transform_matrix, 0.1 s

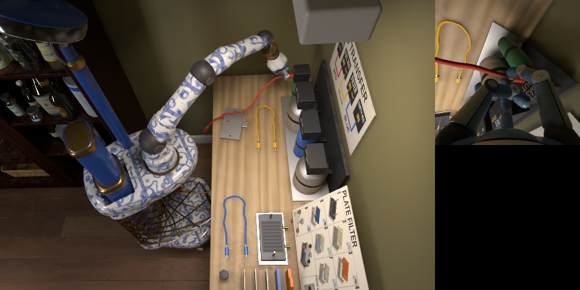R 738 97 984, 38 -18 -91, 82 -39 42, 16, tips 0 28 100, 10 2 141, -10 2 142. Base. Camera 89 -751 2154, 15 48 -86, 90 -42 -7
matrix: 0.434 0.817 0.379 0.738 0.901 -0.395 -0.180 0.097 0.003 0.420 -0.908 0.984; gripper: 0.016; thumb: 0.000 0.028 0.100; index: 0.010 0.002 0.141; middle: -0.010 0.002 0.142
base: 0.000 0.000 0.000

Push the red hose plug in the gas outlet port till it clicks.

matrix: 0.434 0.818 0.378 0.738 0.901 -0.395 -0.179 0.098 0.003 0.418 -0.908 0.984; gripper: 0.001; thumb: 0.000 0.027 0.099; index: -0.003 -0.002 0.133; middle: 0.003 -0.001 0.135
